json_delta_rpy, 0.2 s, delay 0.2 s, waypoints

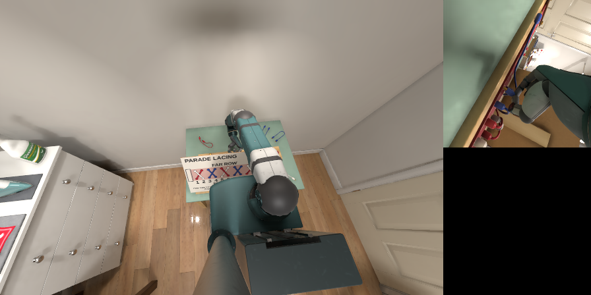R 391 57 52, -75 52 -40, -57 -82 -1, 0, tips 18 35 106, 19 49 108, 7 45 65. Base. Head -6 63. Camera 2 167 965, 45 -4 -89, -10 -100 0

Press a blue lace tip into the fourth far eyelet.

{"arm": {"position": {"x": 7.6, "y": -4.8, "z": -2.0}, "rotation": {"roll": -0.3, "pitch": 0.0, "yaw": -0.8}, "thumb": {"thumb_x": 0.1, "thumb_y": 7.5, "thumb_z": -3.5}, "index": {"index_x": 1.6, "index_y": -7.7, "index_z": -5.0}, "middle": {"middle_x": 0.0, "middle_y": 0.0, "middle_z": -1.5}}}
